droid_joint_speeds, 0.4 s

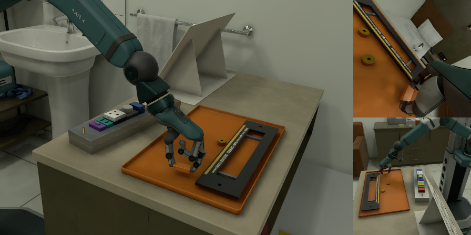R joints 91 53 73 17 -9, 62 -717 35, -10 -1 -100, 12 -99 0, 21, tips 15 21 124, 16 71 125, 6 43 64. Torso joints 559. Base. Camera -567 -992 475, 82 39 -43, 46 -89 6

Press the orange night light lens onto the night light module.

[0.03, -0.24, 0.13, 0.11, -0.01, 0.94, 0.000, 0.000, 0.000, 0.000, 0.000, 0.000, 0.000, 0.003, -0.001, 0.000, 0.000, 0.000, 0.000]
